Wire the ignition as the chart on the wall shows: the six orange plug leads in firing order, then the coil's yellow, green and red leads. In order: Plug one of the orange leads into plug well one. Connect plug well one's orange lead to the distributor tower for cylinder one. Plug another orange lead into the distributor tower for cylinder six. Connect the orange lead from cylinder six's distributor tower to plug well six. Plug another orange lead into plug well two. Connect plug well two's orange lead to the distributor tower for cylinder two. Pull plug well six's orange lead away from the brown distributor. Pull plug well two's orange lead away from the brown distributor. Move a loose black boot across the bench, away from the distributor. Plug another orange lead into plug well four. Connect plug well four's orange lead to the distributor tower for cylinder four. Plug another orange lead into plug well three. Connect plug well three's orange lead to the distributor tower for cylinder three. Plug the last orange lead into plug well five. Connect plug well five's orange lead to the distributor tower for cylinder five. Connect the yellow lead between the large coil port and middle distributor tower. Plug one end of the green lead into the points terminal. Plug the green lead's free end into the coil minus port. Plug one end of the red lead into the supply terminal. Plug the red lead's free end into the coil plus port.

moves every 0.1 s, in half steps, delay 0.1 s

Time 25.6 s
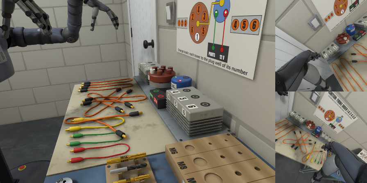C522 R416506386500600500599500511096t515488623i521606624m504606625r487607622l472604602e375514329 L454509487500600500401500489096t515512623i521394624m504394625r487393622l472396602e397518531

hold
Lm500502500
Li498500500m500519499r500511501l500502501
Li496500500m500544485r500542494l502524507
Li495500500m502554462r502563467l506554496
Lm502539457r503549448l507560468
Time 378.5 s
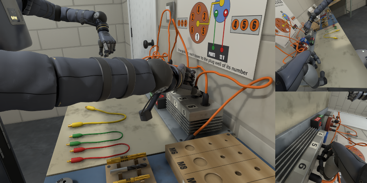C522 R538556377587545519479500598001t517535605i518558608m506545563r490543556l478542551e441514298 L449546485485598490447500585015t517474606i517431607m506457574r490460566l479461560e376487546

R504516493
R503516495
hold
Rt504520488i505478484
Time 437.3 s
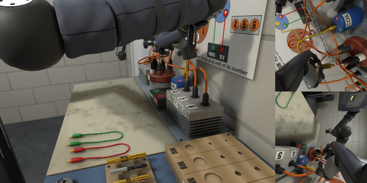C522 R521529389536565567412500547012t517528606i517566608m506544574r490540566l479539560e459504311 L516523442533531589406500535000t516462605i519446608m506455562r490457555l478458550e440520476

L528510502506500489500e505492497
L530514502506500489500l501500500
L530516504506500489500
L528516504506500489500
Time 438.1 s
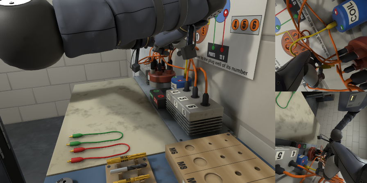C522 R521529389536565567412500547012t517528606i517566608m506544574r490540566l479539560e459503311 L526527443536519591407509535000t516462605i519446608m506455562r490457556l478458551e441519473

hold
hold
L502514498
L504526499
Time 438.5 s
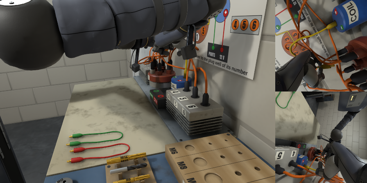C522 R521529389536565567412500547012t517528606i517566608m506544574r490540566l479539560e459503311 L526527443536519591407509535000t516462605i519446608m506455562r490457556l478458551e440519473

L502532498t503489494i502512493
L500530500t503486493i503514491
L496528499t504484491i503516489
L493526503t504482489i503518487
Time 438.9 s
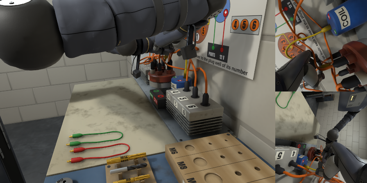C522 R521529389536565567412500547012t517528606i517566608m506544574r490540566l479539560e459503311 L526534443536519591407509535000t516461605i519446608m506455563r490457556l478458551e439521472

L491526502t504480487i504519485
L489526504t505479486i505521484
L487524503
L485522501t505479486
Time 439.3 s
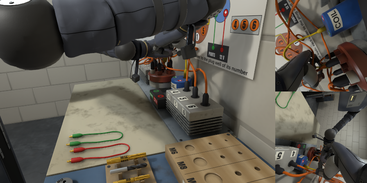C522 R521529389536565567412500547012t517528606i517566608m506544574r490540566l479539560e459503311 L524537444536520591407510534000t516461605i519446608m506455562r490457556l478458551e438523472

hold
L493512496
hold
hold
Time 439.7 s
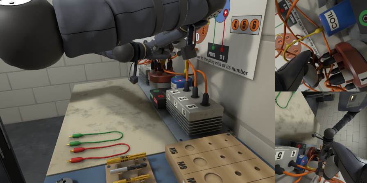C522 R521529389536565567412500547012t517528606i517566608m506544574r490540566l479539560e459503311 L523539445535520591406509534000t516461605i519446608m506454562r490457556l478458551e437524473

hold
hold
L509508494
L518508494
L513508495
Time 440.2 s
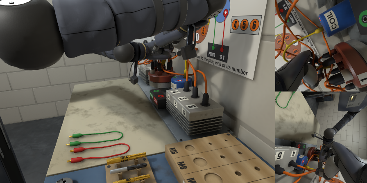C522 R521529389536565567412500547012t517528606i517566608m506544574r490540566l479539560e459503311 L524539444535520591406509534000t516461605i519446608m506454562r490457556l478458551e437524473

hold
L503506497
hold
hold
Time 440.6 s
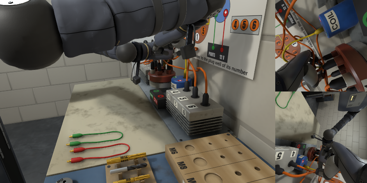C522 R521529389536565567412500547012t517528606i517566608m506544574r490540566l479539560e459503311 L525539444535520591406509534000t516461605i519446608m506454563r490457556l478458551e438523472

hold
L496506499
L490506500
L486508499
L486508499
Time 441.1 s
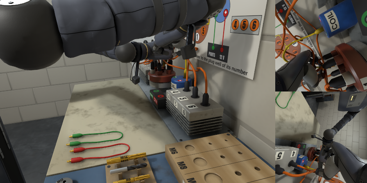C522 R521529389536565567412500547012t517528606i517566608m506544574r490540566l479539560e459503311 L524539444536520591407509534000t516461605i519446608m506454563r490457556l478458551e437524473

Le498500508
L494506499
hold
hold
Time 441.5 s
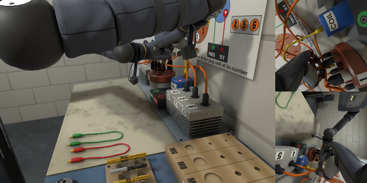C522 R521529389536565567412500547012t517528606i517566608m506544574r490540566l479539560e459504311 L523539445535520591406509534000t516461605i519446608m506454563r490457556l478458551e437524474

L494508499
L490510500
L491512502
L494514501
L496516499
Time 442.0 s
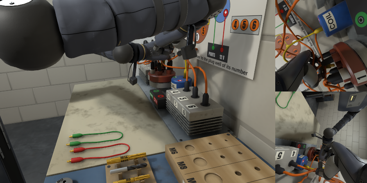C522 R521529389536565567412500547012t517528606i517566608m506544574r490540566l479539560e459504311 L522540445535520591406509534000t516461605i519446608m506454562r490457556l478458551e437524474

L494518499
L492518498
L492518498
hold
